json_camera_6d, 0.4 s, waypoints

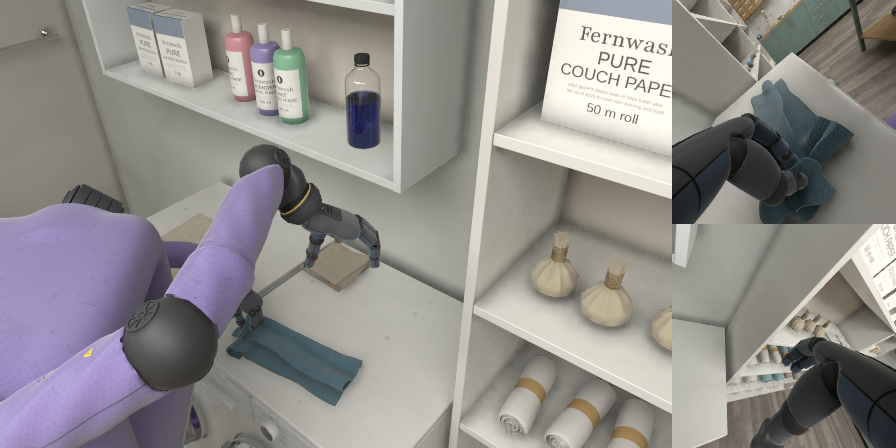R 9 55 891, 5 82 57, 100 -7 1, 83, tips 17 -11 104, 26 92 107, 7 92 107. L -220 263 1454, 6 83 56, -86 -24 45, 5, tips 24 -20 106, 26 -40 107, 7 -40 107. Camera 1062, -5 -82 -57
{"right": {"position": [0.009, 0.055, 0.891], "rotation": [-0.044, -0.566, 0.824, 0.998, -0.067, 0.008], "gripper": 0.083, "thumb": [0.017, -0.011, 0.104], "index": [0.026, 0.092, 0.107], "middle": [0.007, 0.092, 0.107]}, "left": {"position": [-0.220, 0.263, 1.454], "rotation": [-0.511, 0.506, -0.695, -0.857, -0.244, 0.453], "gripper": 0.005, "thumb": [0.024, -0.020, 0.106], "index": [0.026, -0.040, 0.107], "middle": [0.007, -0.040, 0.107]}}

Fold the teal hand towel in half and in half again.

{"right": {"position": [0.009, 0.054, 0.891], "rotation": [-0.045, -0.566, 0.823, 0.998, -0.066, 0.009], "gripper": 0.083, "thumb": [0.017, -0.011, 0.104], "index": [0.026, 0.092, 0.107], "middle": [0.007, 0.092, 0.107]}, "left": {"position": [-0.221, 0.267, 1.457], "rotation": [-0.511, 0.505, -0.695, -0.858, -0.245, 0.452], "gripper": 0.000, "thumb": [0.022, -0.055, 0.091], "index": [0.026, -0.019, 0.092], "middle": [0.007, -0.028, 0.100]}}
